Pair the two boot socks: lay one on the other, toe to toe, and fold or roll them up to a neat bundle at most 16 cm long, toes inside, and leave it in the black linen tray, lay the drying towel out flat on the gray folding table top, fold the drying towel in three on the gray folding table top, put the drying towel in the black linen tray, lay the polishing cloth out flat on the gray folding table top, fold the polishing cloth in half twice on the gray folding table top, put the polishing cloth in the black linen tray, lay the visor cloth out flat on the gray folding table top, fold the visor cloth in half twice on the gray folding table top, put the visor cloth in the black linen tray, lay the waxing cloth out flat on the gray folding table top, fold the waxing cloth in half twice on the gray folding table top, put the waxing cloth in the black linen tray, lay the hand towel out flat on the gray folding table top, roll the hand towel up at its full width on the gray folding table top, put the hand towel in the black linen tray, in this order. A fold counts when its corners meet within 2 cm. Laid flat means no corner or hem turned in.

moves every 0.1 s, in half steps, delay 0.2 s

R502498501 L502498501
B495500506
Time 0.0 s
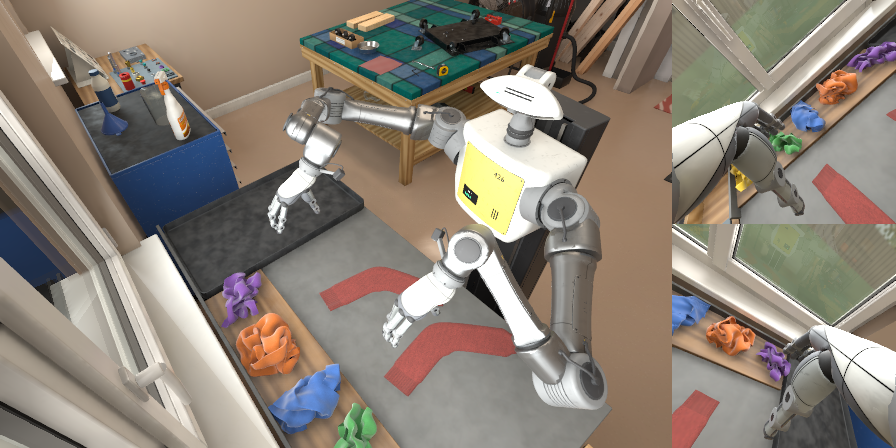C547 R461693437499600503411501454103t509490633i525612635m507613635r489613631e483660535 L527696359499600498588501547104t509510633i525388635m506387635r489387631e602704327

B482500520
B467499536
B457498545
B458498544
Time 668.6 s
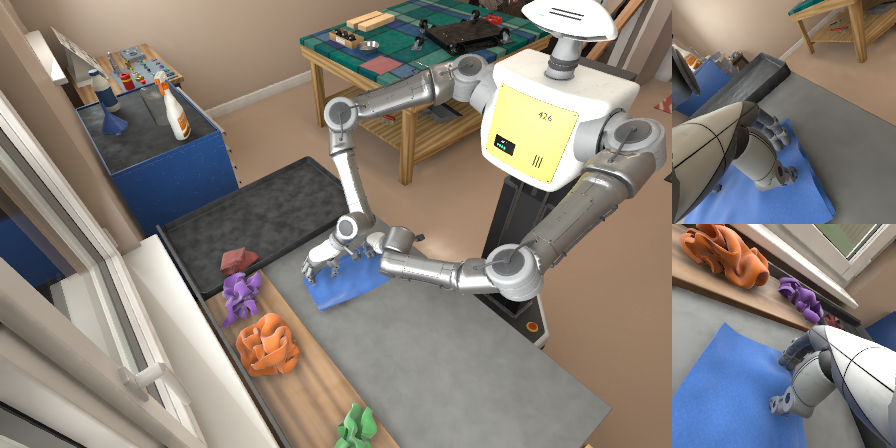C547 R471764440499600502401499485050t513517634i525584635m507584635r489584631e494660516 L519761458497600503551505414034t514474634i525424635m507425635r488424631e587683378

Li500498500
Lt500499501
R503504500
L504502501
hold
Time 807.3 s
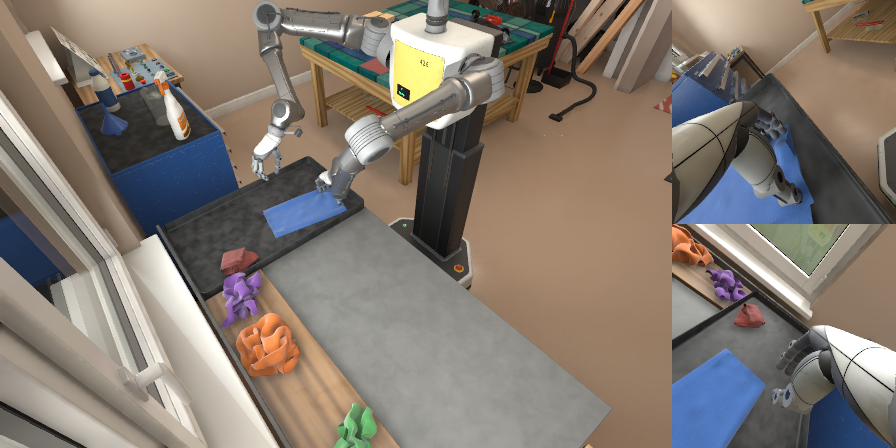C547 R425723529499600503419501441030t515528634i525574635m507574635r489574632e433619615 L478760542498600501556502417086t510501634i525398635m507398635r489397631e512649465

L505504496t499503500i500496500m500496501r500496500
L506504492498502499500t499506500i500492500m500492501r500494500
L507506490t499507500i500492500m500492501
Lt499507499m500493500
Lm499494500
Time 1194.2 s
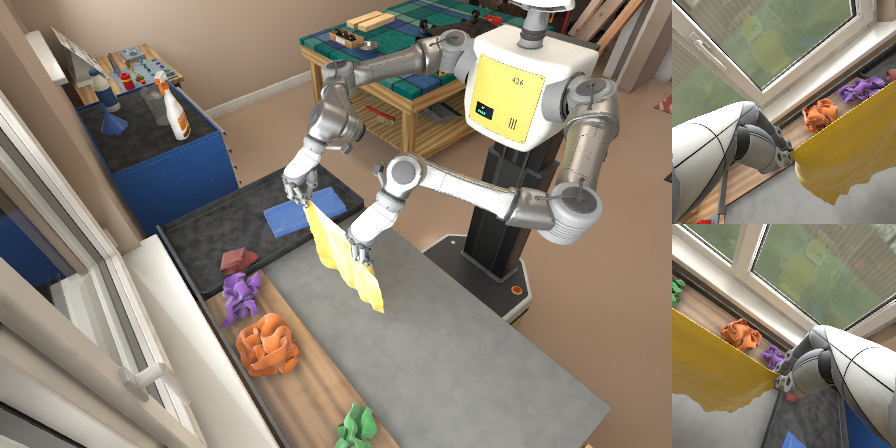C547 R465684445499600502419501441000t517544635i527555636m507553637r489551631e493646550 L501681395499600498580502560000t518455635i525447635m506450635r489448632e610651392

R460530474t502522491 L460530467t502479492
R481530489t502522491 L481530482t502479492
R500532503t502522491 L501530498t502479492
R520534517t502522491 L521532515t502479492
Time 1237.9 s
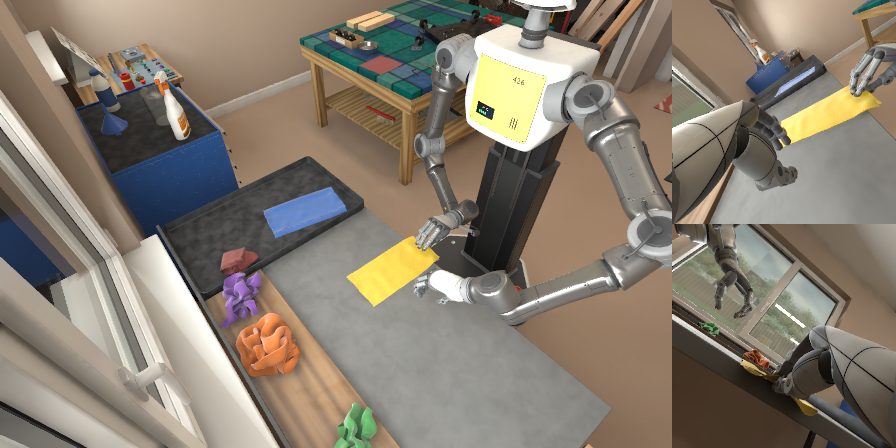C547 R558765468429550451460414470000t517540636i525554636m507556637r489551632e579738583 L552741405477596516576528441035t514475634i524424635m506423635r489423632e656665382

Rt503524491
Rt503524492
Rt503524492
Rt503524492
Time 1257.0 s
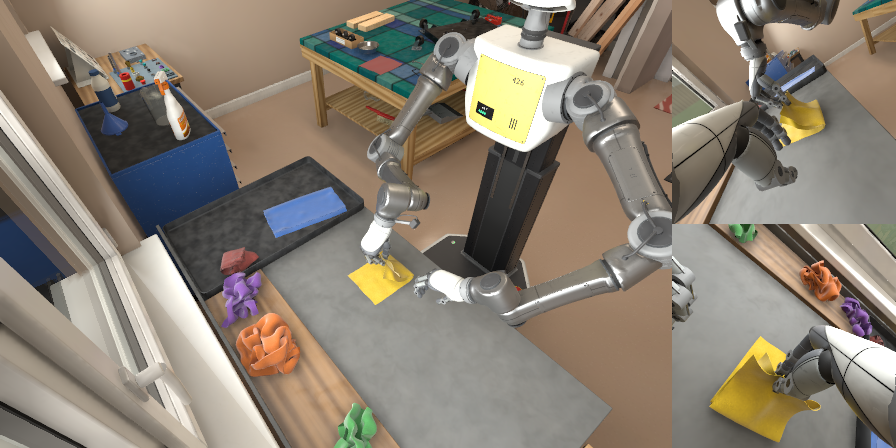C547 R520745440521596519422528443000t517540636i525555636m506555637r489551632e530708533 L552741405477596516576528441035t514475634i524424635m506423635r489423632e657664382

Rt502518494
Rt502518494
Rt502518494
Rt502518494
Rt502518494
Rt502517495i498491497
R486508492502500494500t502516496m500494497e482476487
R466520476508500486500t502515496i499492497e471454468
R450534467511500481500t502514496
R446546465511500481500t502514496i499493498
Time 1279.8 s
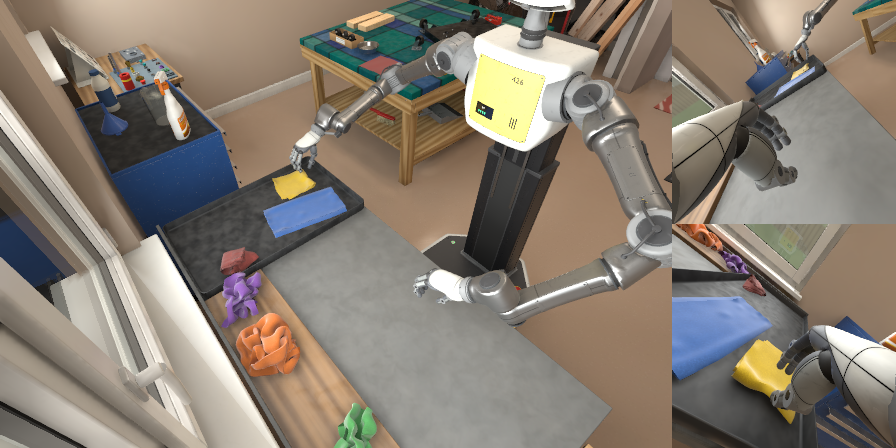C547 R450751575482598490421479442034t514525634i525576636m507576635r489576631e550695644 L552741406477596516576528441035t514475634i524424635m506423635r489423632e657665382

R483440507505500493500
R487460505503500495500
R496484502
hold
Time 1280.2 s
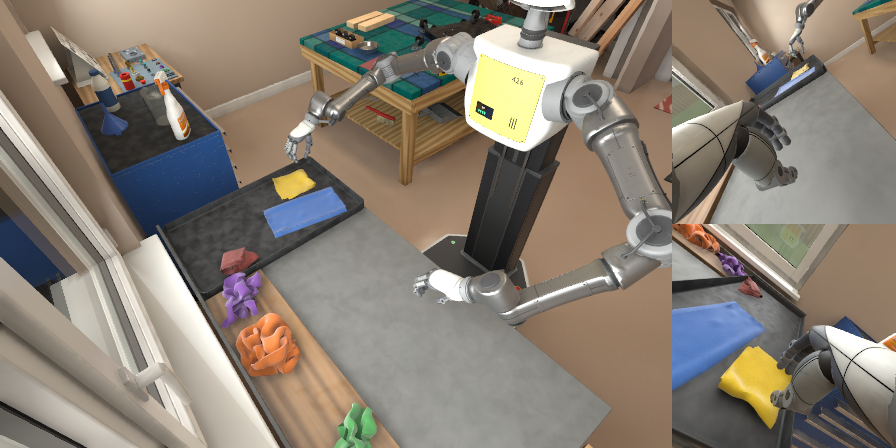C547 R447739576487599494420485441034t514525634i525576636m507576635r489576631e544684647 L552741406477596516576528441035t514475634i524424635m506423635r489423632e657665382

hold
R499502487506500499500t501505500i500496500m500496500r500496500
R492508473512500496500t501507500i500494500m500495500r500495500
R483514454519502494500m500495500r500495500
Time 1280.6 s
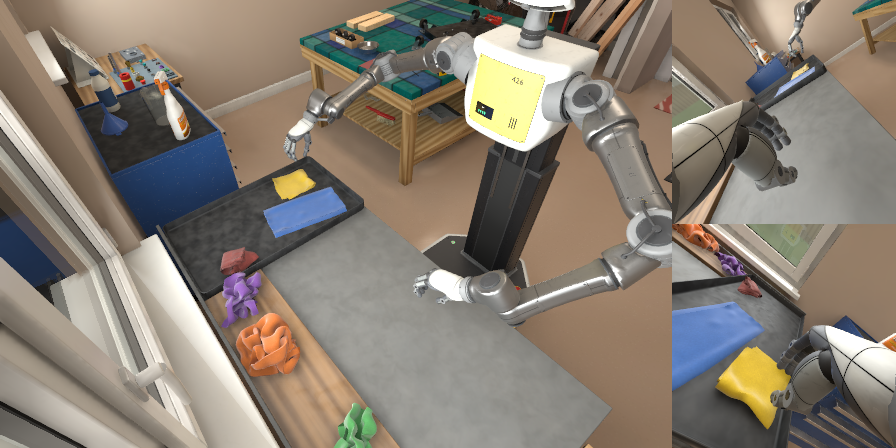C547 R447739576488599494420487441034t514525634i525576636m507576635r489576631e542682648 L552741406477596516576528441035t514475634i524424635m506423635r489423632e657665382

R480518442522504493500t501505500i500494500m500495500r500495500
R481520440525504493500t500500499i500499500m500499500r500495500
R487520445526504491500t501509497i499494498m500497499
R490522449526504491500t500501500i500498500m500498500r500499500
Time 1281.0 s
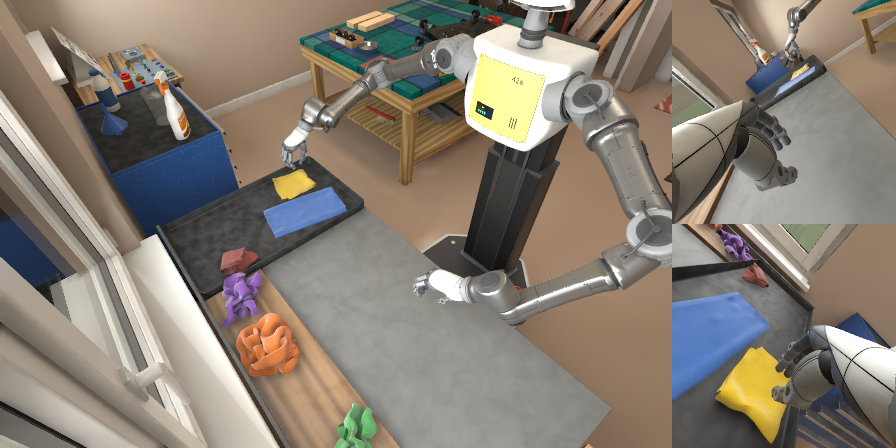C547 R443743566493599508419499442020t516533634i525568636m507569635r489569631e534686639 L552741406477596516576528441035t514475634i524424635m506423635r489423632e657665382

R490524449527504492500t500503499i500497499m500498499r500499500
R490526451527502492500t501513496i499492497m500495498
R491526454527500492500t503527489i498484494m499491497
R493530458526498491500t502523491
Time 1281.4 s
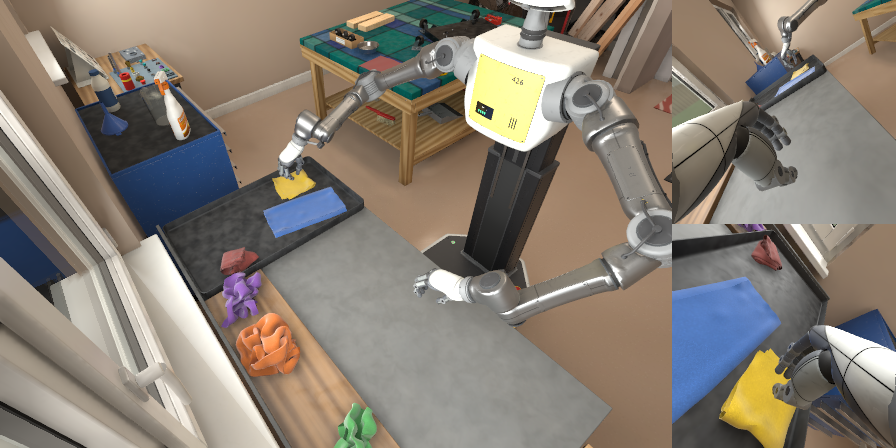C547 R441748556499596528417515446013t516536633i525565635m507567635r489567631e522691624 L552741406477596516576528441035t514475634i524424635m506423635r489423632e657664382

R495530462526498491500t497487505i501508503m500503502
R499526470522500493500
R501518478515500496500t497486504
R502508490
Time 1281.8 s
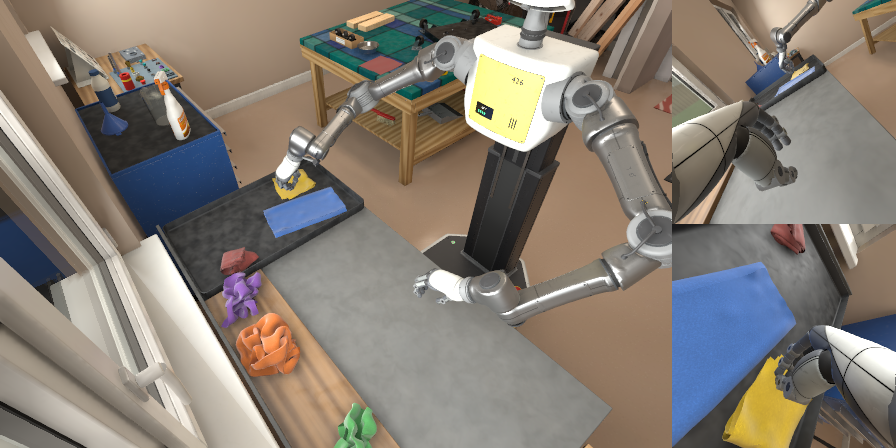C547 R439754549505589546419531449001t518545632i524561634m506562634r489566631e514693607 L552741406477596516576528441035t514475634i524424635m506423635r489423632e657664382

R502500497503498500500t500499500
R502498501
hold
hold
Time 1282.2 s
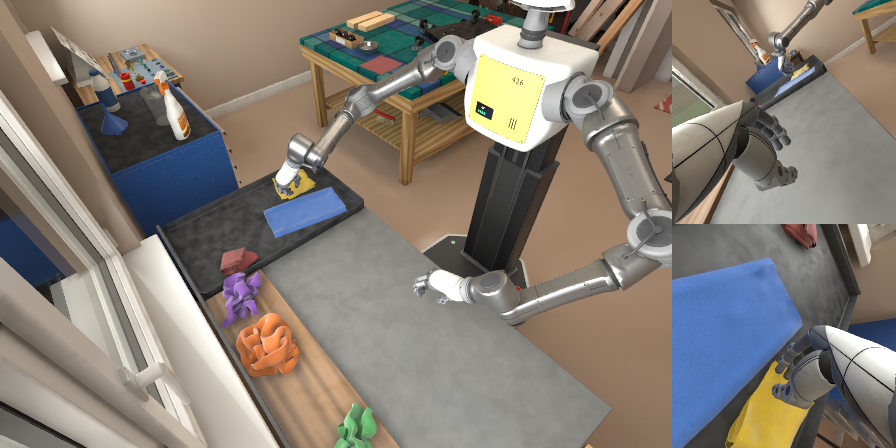C547 R439756547506586550420535451015t516535634i525566635m506566635r489566631e512694601 L552741406477596516576528441035t514475634i524424635m506423635r489423632e657664382

hold
R502504501
R500512500
R497516500
R497514500
R500508500
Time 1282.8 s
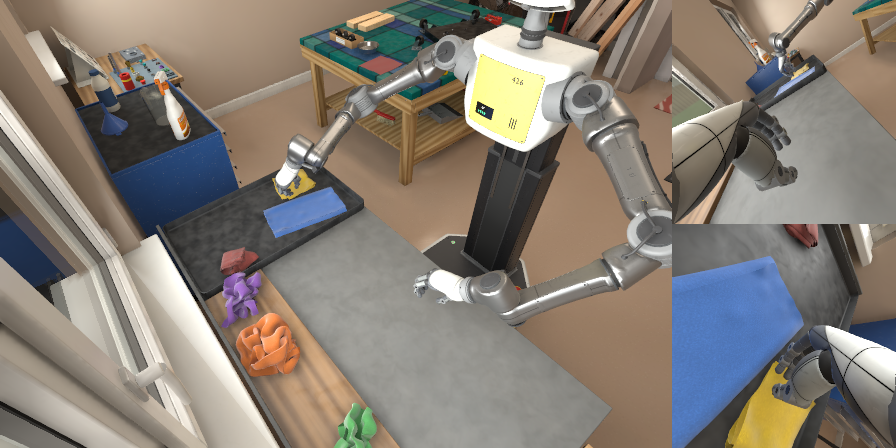C547 R439758547506586550420535451015t516535634i525566635m506566635r489566631e512695601 L552741406477596516576528441035t514475634i524424635m506423635r489423632e657664382

hold
R502498501
hold
hold
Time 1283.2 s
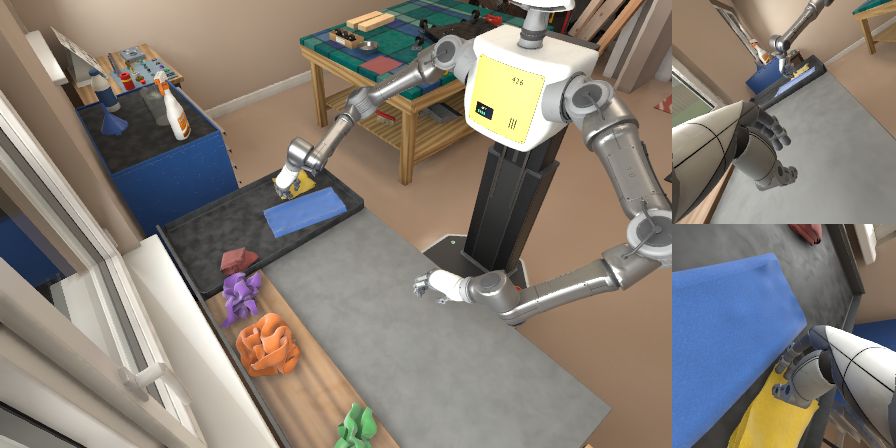C547 R439760547506586550420535451015t516535634i525566635m506566635r489566631e513696600 L552741406477596516576528441035t514475634i524424635m506423635r489423632e657664382

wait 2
R502498501
R502500501
hold
R502500501
R502500501
R502500501
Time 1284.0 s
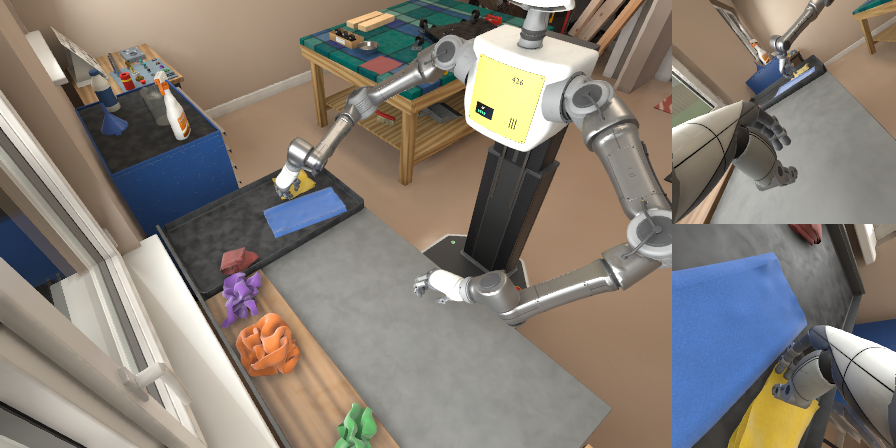C547 R438760547506586550420535451015t516535634i525566635m506566635r489566631e513696599 L552741406477596516576528441035t514475634i524424635m506423635r489423632e657664382

hold
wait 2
R500500500
R498500499
R495500497
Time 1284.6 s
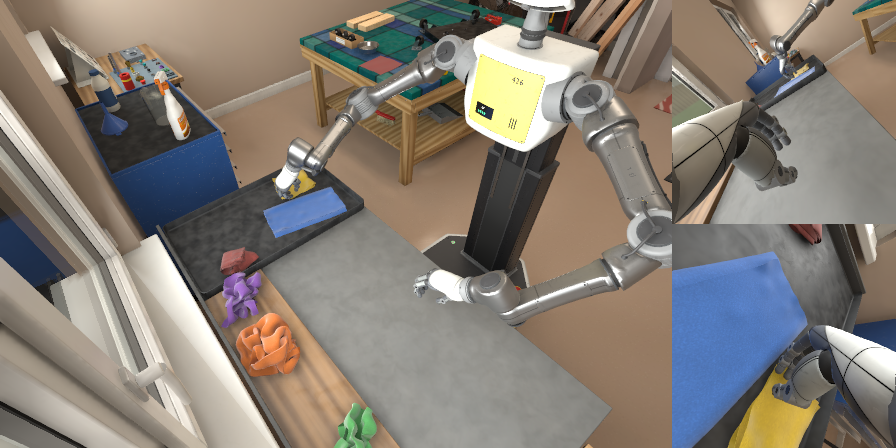C547 R438761547506586550420535451015t516535634i525566635m506566635r489566631e513696599 L552741406477596516576528441035t514475634i524424635m506423635r489423632e657664382

R492500497
R492500497
R494500498
R494500498
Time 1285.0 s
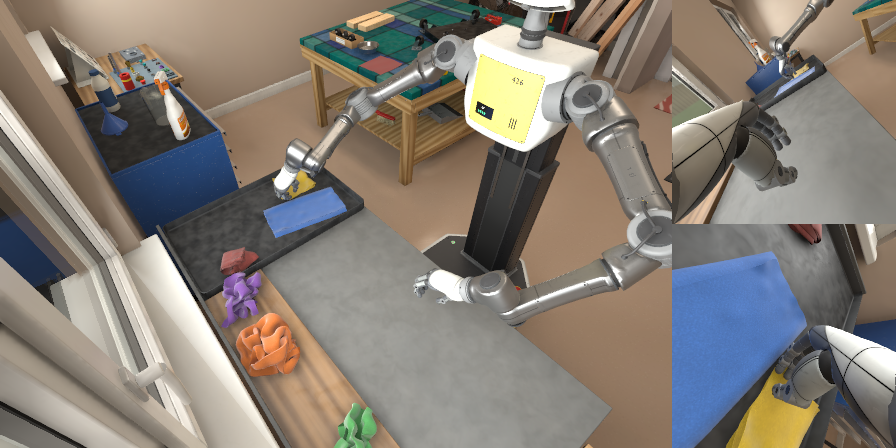C547 R437761546506586550420535451015t516535634i525566635m506566635r489566631e512696598 L552741406477596516576528441035t514475634i524424635m506423635r489423632e657664382

R493500500
R492500501
R493500503
R493500503
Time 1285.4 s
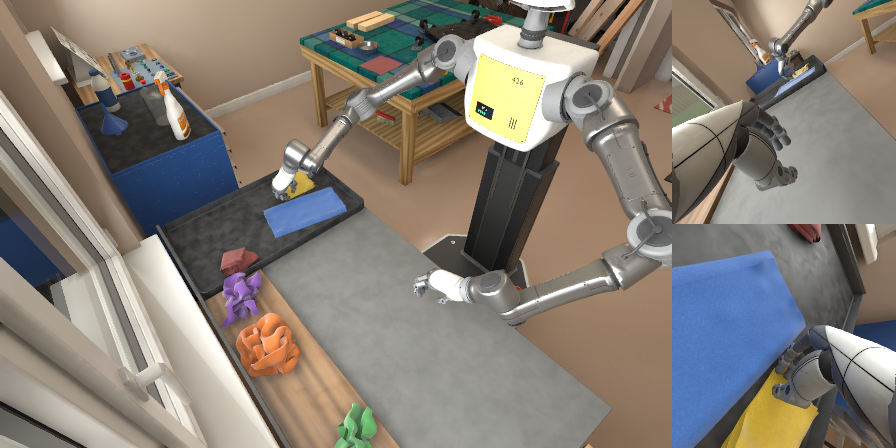C547 R435761546506586550420535451014t516535634i525565635m506566635r489566631e512696596 L552741406477596516576528441035t514475634i524424635m506423635r489423632e657664382

R492500504
R494500505
R497500505i501502501
hold
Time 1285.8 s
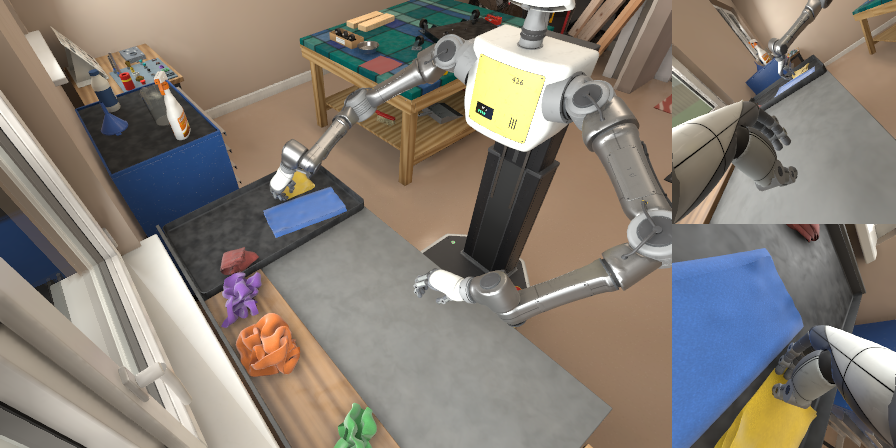C547 R433762546506586550420535451014t516535634i525565635m506566635r489566631e511695595 L552741406477596516576528441035t514475634i524424635m506423635r489423632e657664382

Ri501503502
hold
Ri500504501
R500498503i500505501
R500488503
R502474504497500500500i500505501
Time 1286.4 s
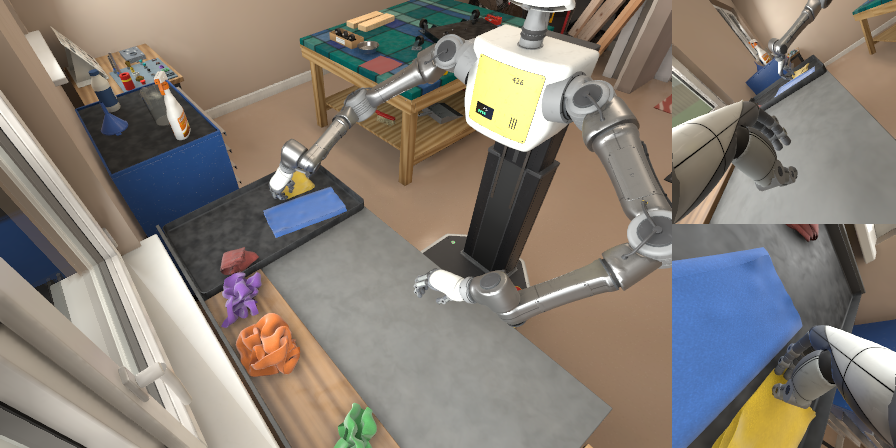C547 R433761546506586550420535451014t516535634i525564635m506566635r489566631e511695595 L552741406477596516576528441035t514475634i524424635m506423635r489423632e657664382

R506462512488502504500i500501500
R510456524479502505500i500498499
R515458538474502506500i500497499
R520462548471502507500
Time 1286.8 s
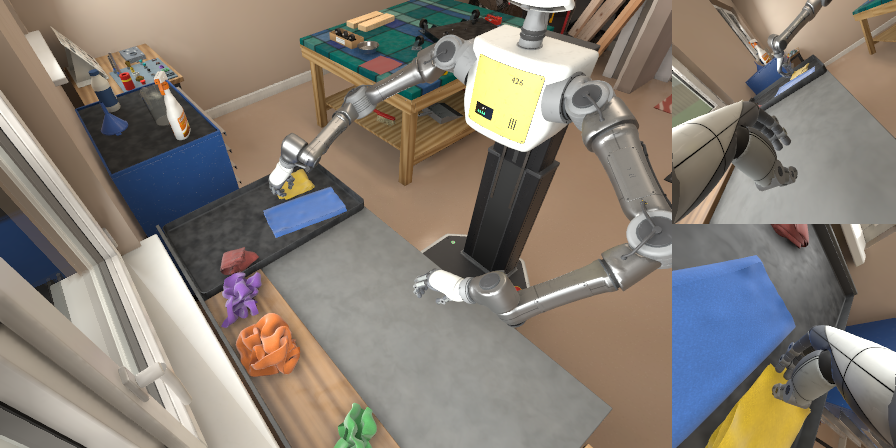C547 R433756548505589545419530449016t516535634i525569636m506566635r489566631e511694599 L552741405477596516576528441035t514475634i524424635m506423635r489423632e657664382

R525464554470502508500
R530464555470500508500
R532464552473498508500
R533462550473496508500
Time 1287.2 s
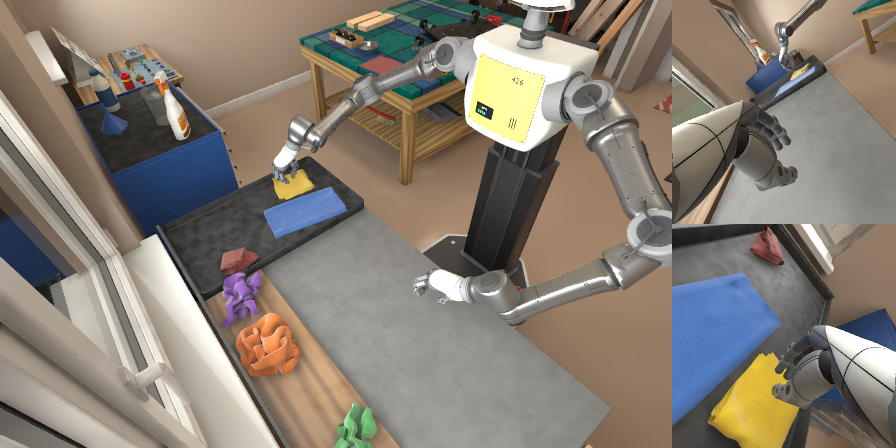C547 R437749556500597526418515445015t516535634i525566635m506566635r489566631e518692617 L552741406477596516576528441035t514475634i524424635m506423635r489423632e657665382

R535464547471496509500
R535466547471496509500
R531472539477496508500
R524480529484498506500
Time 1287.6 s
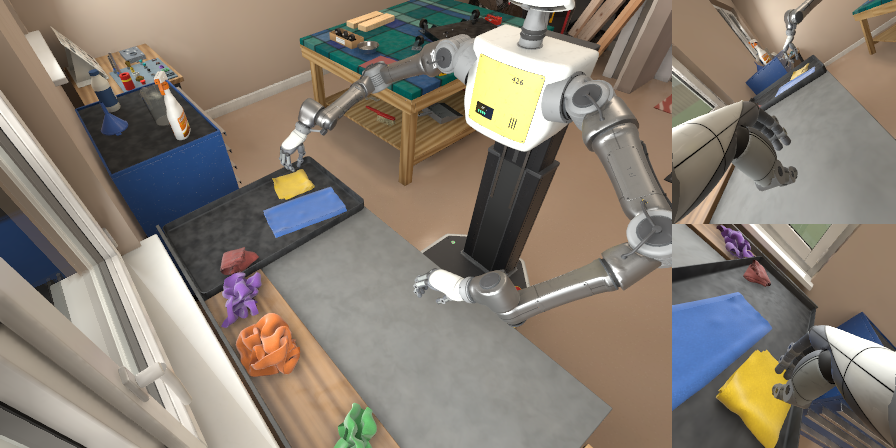C547 R443741566493600506419498442015t516535634i525566635m506566635r489566631e530688635 L552741406477596516576528441035t514475634i524424635m506423635r489423632e657665382

R513490516
hold
hold
hold
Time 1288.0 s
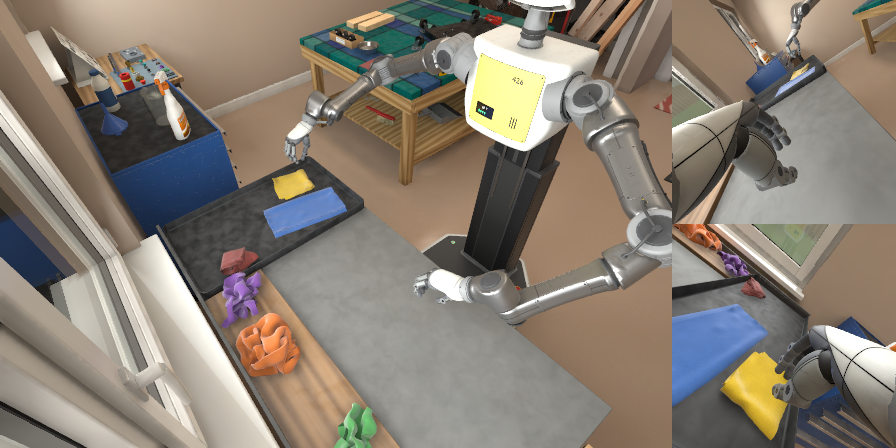C547 R447738570490599496420490441015t516535634i525566635m506566635r489566631e539685644 L552741406477596516576528441035t514475634i524424635m506423635r489423632e657665382

hold
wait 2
R504498501
hold
hold
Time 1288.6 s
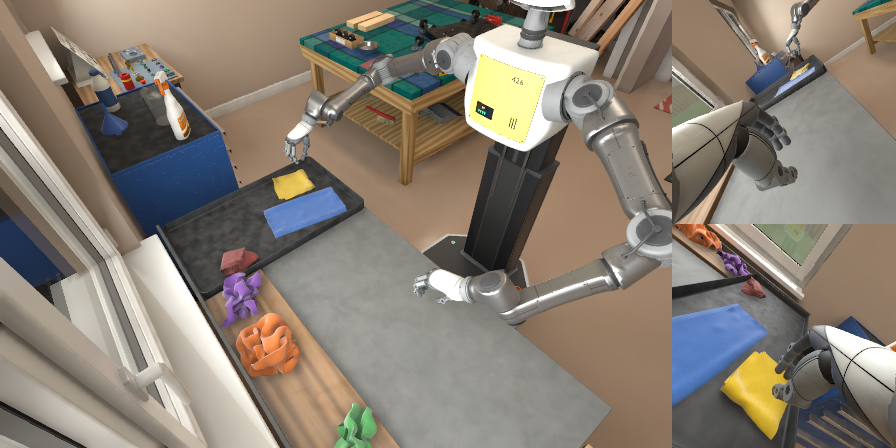C547 R447738570490599496420490441015t516535634i525566635m506566635r489566631e539685644 L552741406477596516576528441035t514475634i524424635m506423635r489423632e657665382

hold
R497502493500506500500t499496500i500504500m500504500r500504500
R493506485501512498500
R486512475501520498500i500503500
R480516466502524497500t500499500
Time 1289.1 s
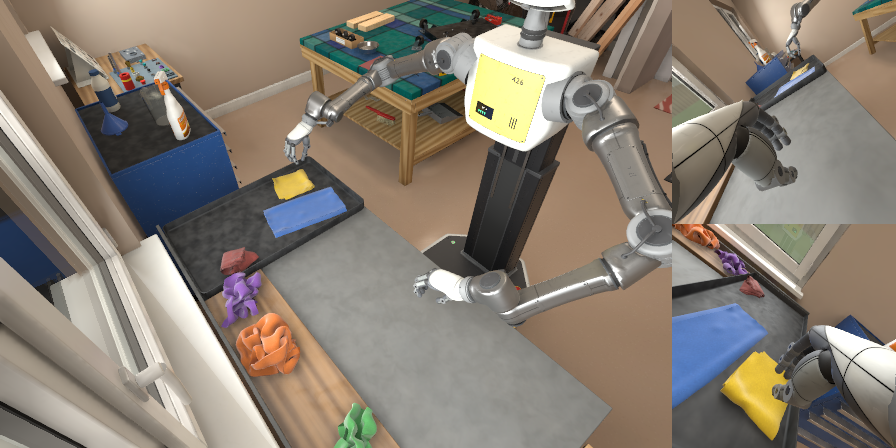C547 R446739569491599496418490443018t516533634i525568635m506568635r489568631e539686643 L552741406477596516576528441035t514475634i524424635m506423635r489423632e657665382

R479518463504528498500
R478520465504528498500
R476522464504528498500
R475524463504528498500
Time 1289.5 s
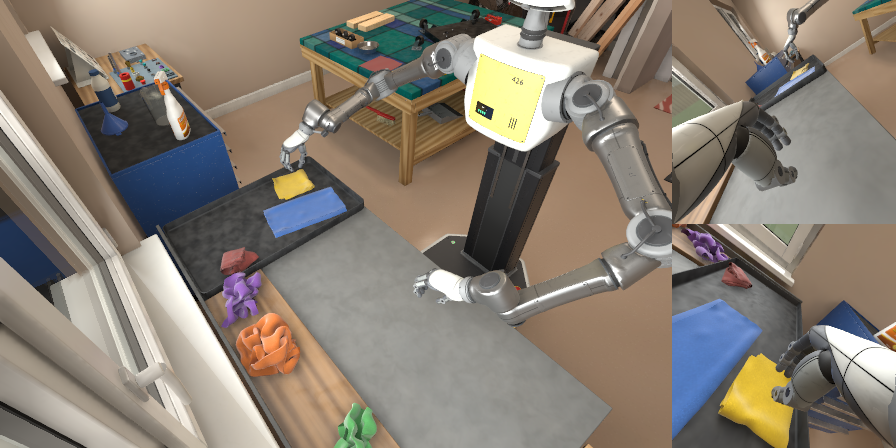C547 R442743563493600500409493459022t515531634i525570635m506570635r489570631e536695634 L552741406477596516576528441035t514475634i524424635m506423635r489423632e657665382

R475526463506530499500
R475528466506530499500
R475530466504528498500
R475532466503528500500
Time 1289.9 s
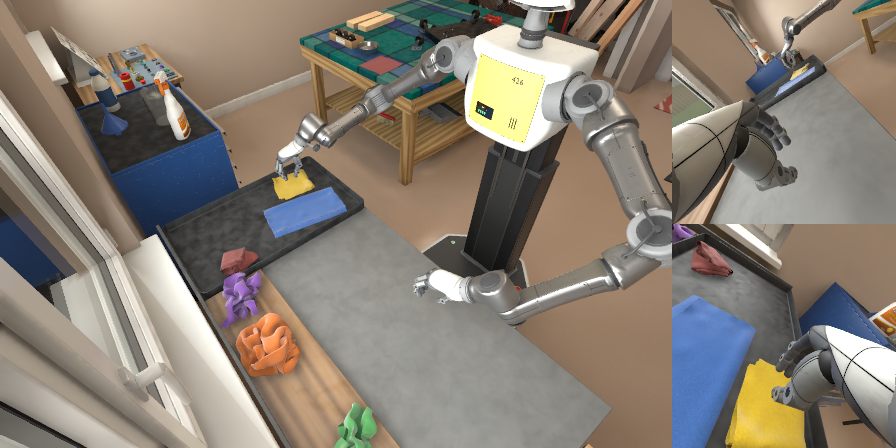C547 R436748555495600504402496479022t515531634i525570635m506570635r489570631e531704619 L552741406477596516576528441035t514475634i524424635m506423635r489423632e657665382

R475534466503528500500
R477534467504528498500
R481530472501522498500
R488522479501516498500
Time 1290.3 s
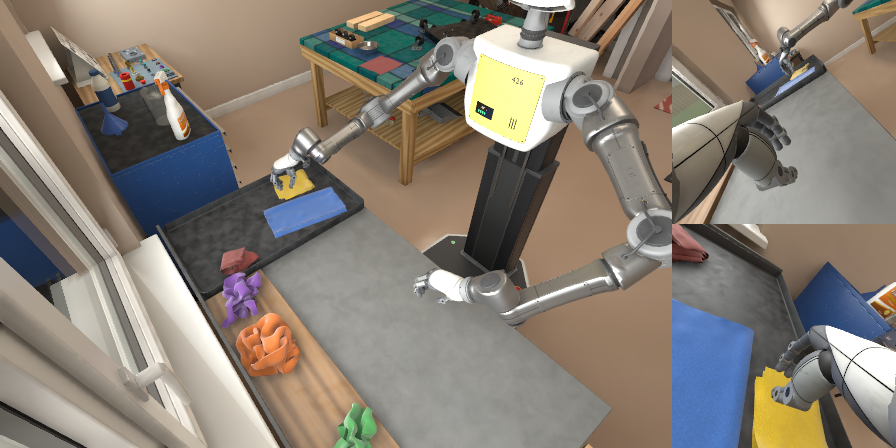C547 R431756547498600506400498499022t515531634i525570635m506570635r489570631e527710604 L552741406477596516576528441035t514475634i524424635m506423635r489423632e657664382

R494512491
R498502499502504501500
hold
hold
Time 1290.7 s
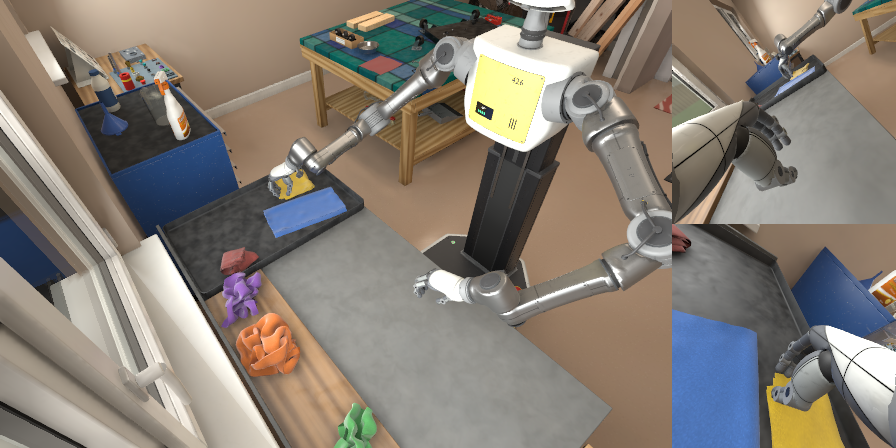C547 R428760544501600508400500509022t515531634i525570635m506570635r489570631e524711593 L552741406477596516576528441035t514475634i524424635m506423635r489423632e657664382

hold
hold
hold
R500498503
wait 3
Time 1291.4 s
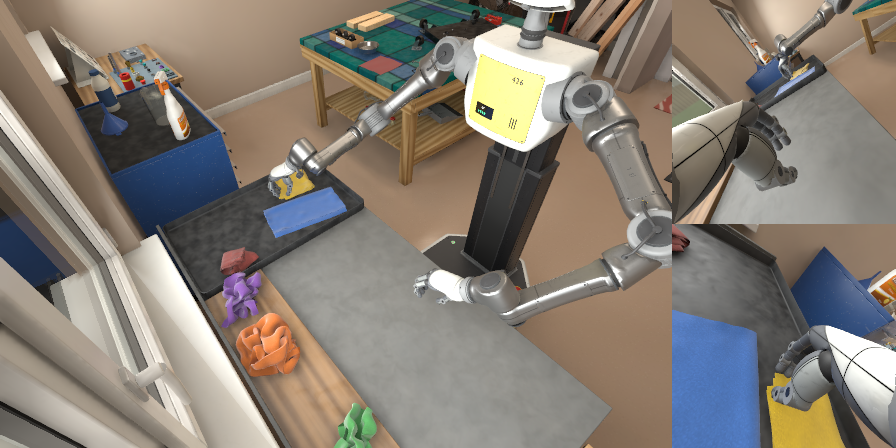C547 R428760544500600508400499510022t515531634i525570635m506570635r489570631e524711593 L552741406477596516576528441035t514475634i524424635m506423635r489423632e657664382

R500506503497500500500
R498512503494500501500
R498516503493500500500
R497512500493500500500
R500506500494500501500
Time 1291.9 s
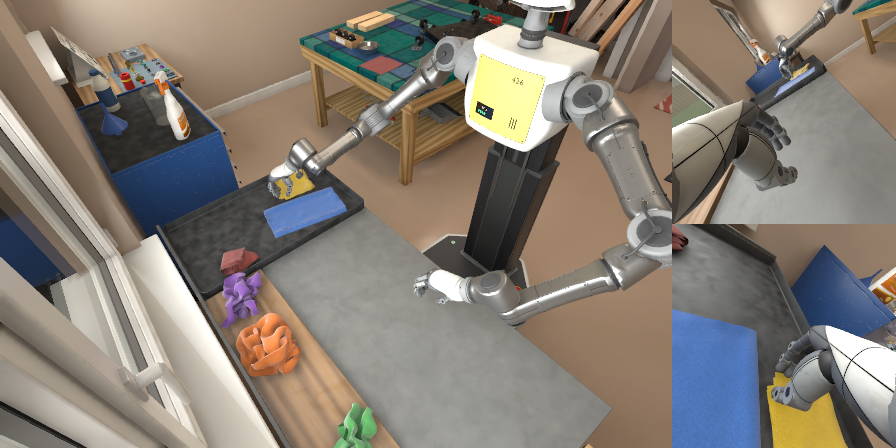C547 R428762544500600506401500510022t515531634i525570635m506570635r489570631e525712593 L552741406477596516576528441035t514475634i524424635m506423635r489423632e657664382

hold
hold
hold
hold
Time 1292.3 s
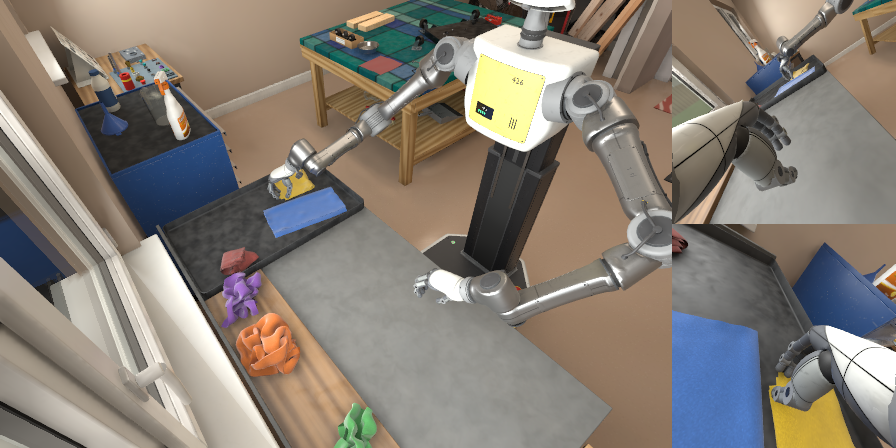C547 R427763544500600502401500510022t515531634i525570635m506570635r489570631e525712593 L552741406477596516576528441035t514475634i524424635m506423635r489423632e657664382

R502502501
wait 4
R502504501
hold
R502502501
hold
Rt500499501
hold
hold
hold
R502504501500500500500
R502502501500500497500t500499500
hold
R500502500500500497500
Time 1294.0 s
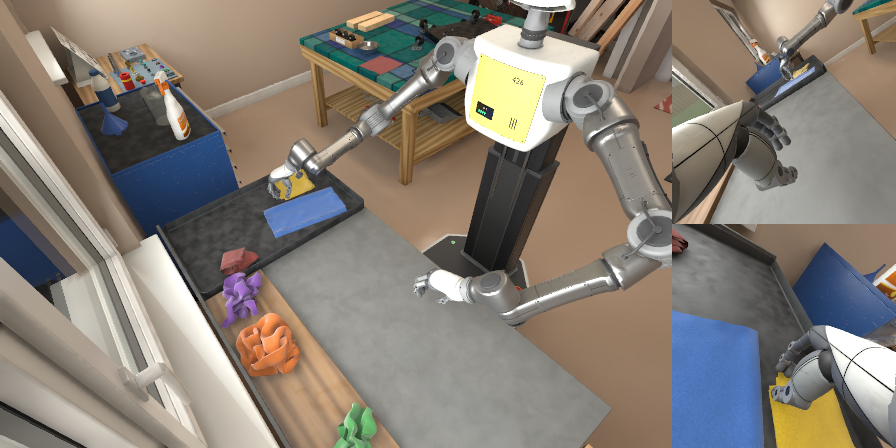C547 R427763544500600502400500510022t515532635i525570635m506570635r489570631e525712593 L552741406477596516576528441035t514475634i524424635m506423635r489423632e657665382

R502502501
Rt500499500
Rt500499500
hold
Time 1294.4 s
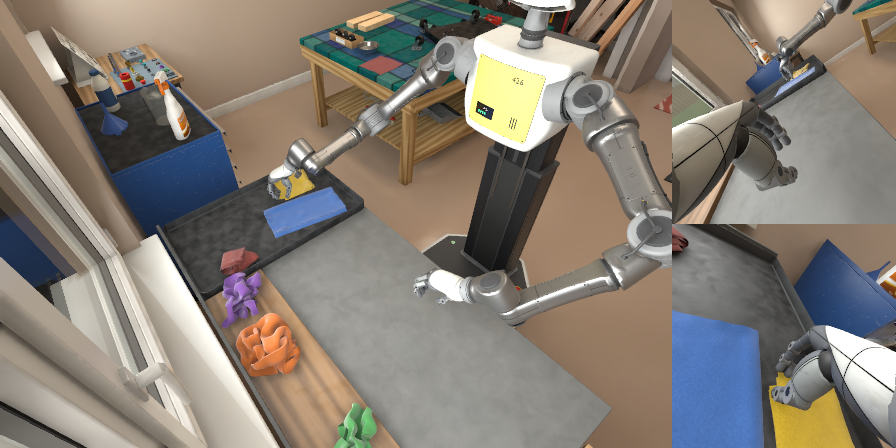C547 R427763544503600502401502510022t515531634i525570635m506570635r489570631e524712593 L552741406477596516576528441035t514475634i524424635m506423635r489423632e657665382

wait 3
R502504501
hold
Rt500499500
Rm500501501
hold
R503502502
hold
hold
Rt500501500i500499500m500499500r500498500
Rt501504500i500495500m500496500r500496500
Rr500496500
R502504501t500504499i500498499m500499500r500496500
Rt502518494i499491497m500495498r500495500
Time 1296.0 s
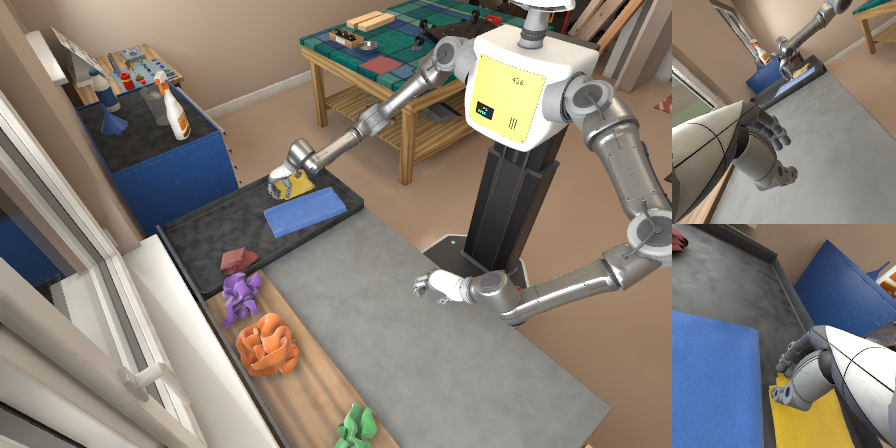C547 R427763544502600502401502510020t515532634i525568635m506568635r489568631e525712593 L552741406477596516576528441035t514475634i524424635m506423635r489423632e657665382

Rt503530488i498485494m500492496r500495500
Rt503527489i498485495m500492497
Rt500514494i499492497
Rt499508497i499493498m500499501r500499500
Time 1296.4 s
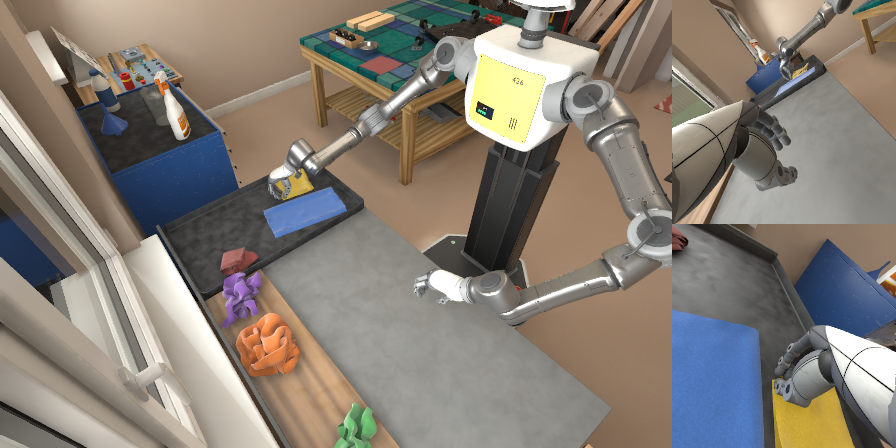C547 R427764544503600502401502510000t518548630i524559633m506562633r489563631e525712592 L552741406477596516576528441035t514475634i524424635m506423635r489423632e657665382

Rt499503499i499495498m500501501r500498500
Rt497485505i500506502m500507503r500505500
Rt497486505i500507503
Ri501508503
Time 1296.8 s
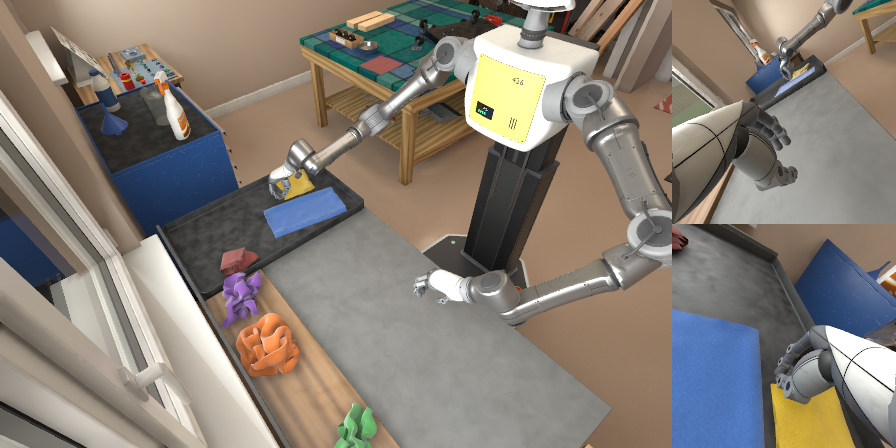C547 R427764544502600502401502510000t519550630i524560634m506559633r489560631e525712593 L552741406477596516576528441035t514475634i524424635m506423635r489423632e657664382

Rt499494502i501506502m500504502
Rt499495501i501505501
hold
Rt500502501i500496500m500498501r500497500
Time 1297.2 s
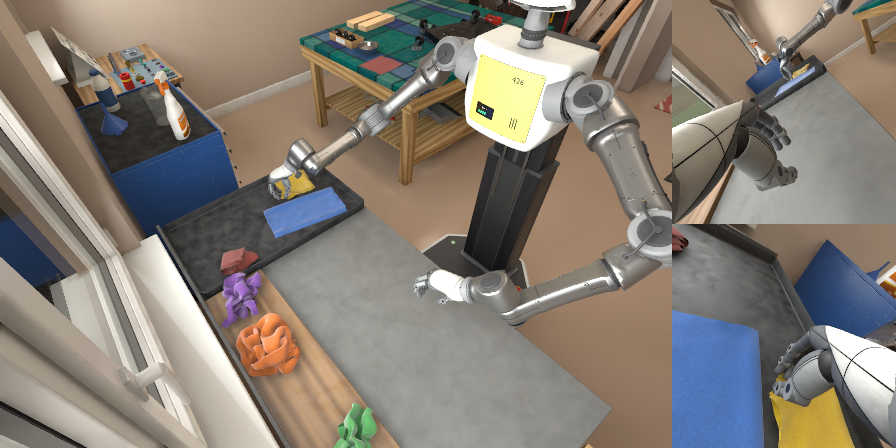C547 R427763544502600502401502510011t516537634i525566636m506564635r489566631e525712593 L552741406477596516576528441035t514475634i524424635m506423635r489423632e657665382

Rt500505499i500496499m500499500r500494500
Rt502519494i498488496m500496498r500494500
R503502502t504531486i497482492m500491496r500494500
Rt503525489i498486494
R502500501t501517493i499489496m500496499
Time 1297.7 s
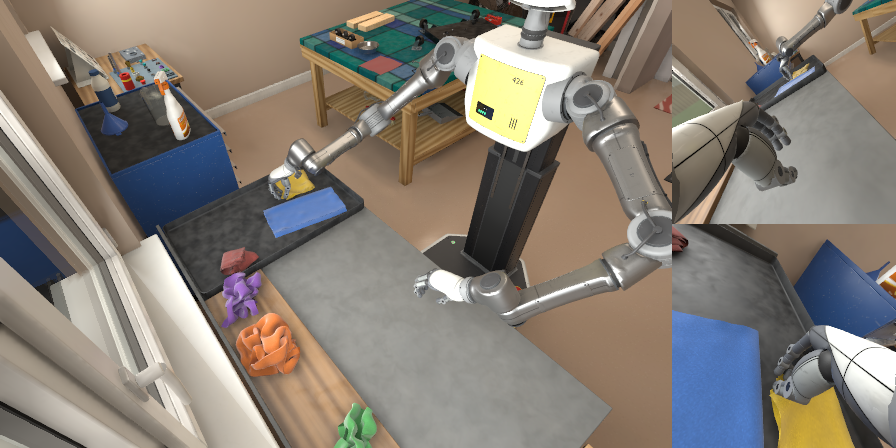C547 R427764544502600502401502510002t517543633i524561635m506562634r489561631e525712593 L552741406477596516576528441035t514475634i524424635m506423635r489423632e657665382

Rt501513494i499489496m500499500
R502498501t498490504i500502502m500504503r500504500
Rt498490503
Ri500502501
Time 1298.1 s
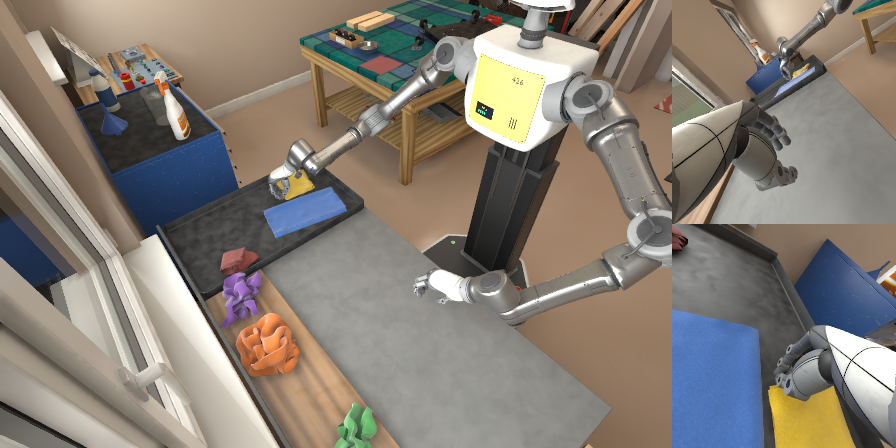C547 R427764544502600502401502510000t519550631i525559634m506557633r489557631e525712593 L552741406477596516576528441035t514475634i524424635m506423635r489423632e657664382

Rm500503501
Rt500497500i500502500m500503501
Rt500498500i500502500
R502498501t500498501m500503502
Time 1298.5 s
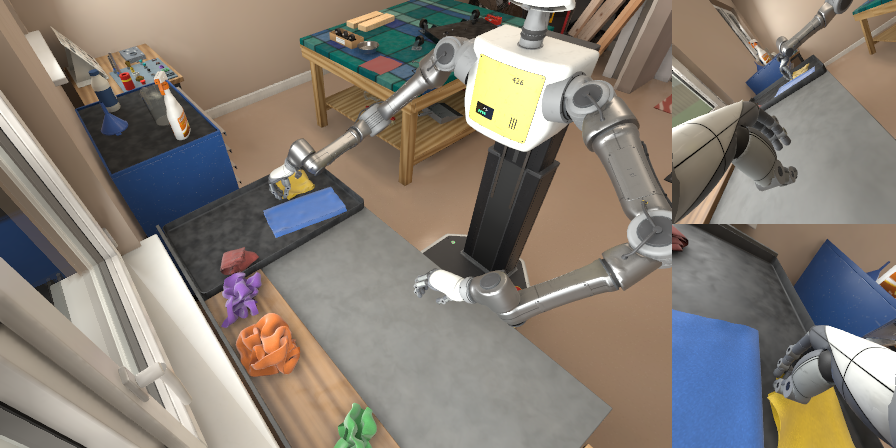C547 R427764544502600502401502510003t517541634i525560635m506560634r489561632e525712593 L552741406477596516576528441035t514475634i524424635m506423635r489423632e657665382

R499486502i500502500
R498472503500498500500m501503502
R501462508500488503500t500501500i500499500m500501500
R508458516499476504500m500499499
R515460528499472504500
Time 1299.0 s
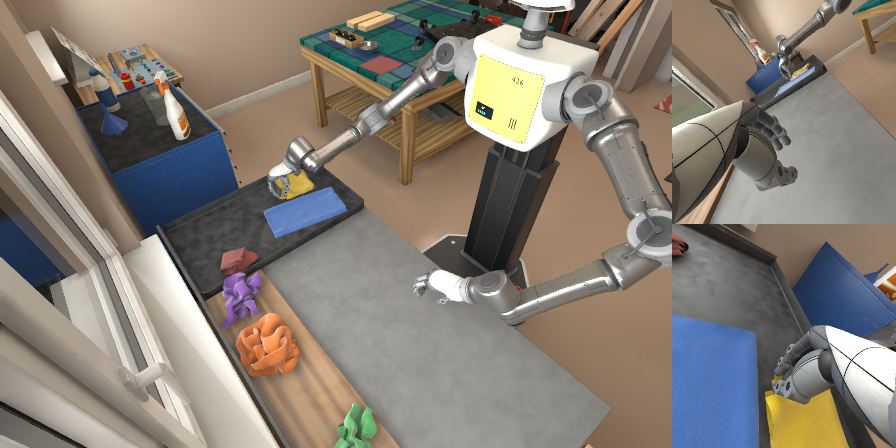C547 R427760544502600502400502508007t517539635i525562635m507562636r489561632e524711593 L552741406477596516576528441035t514475634i524424635m506423635r489423632e657665382

R521464537499470504500
R523468541498470506500
R524468539498468506500
R525466537498468503500
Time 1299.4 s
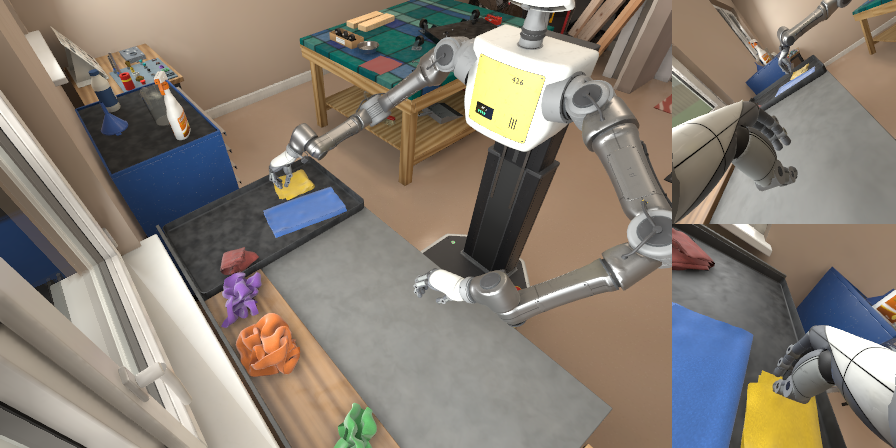C547 R430752550498600503401498488005t517540635i525561635m506561635r489561632e526708605 L552741406477596516576528441035t514475634i524424635m506423635r489423632e657664382

R530466538498468503500
R532466537497470505500
R536468540497470505500
R537468541498470503500
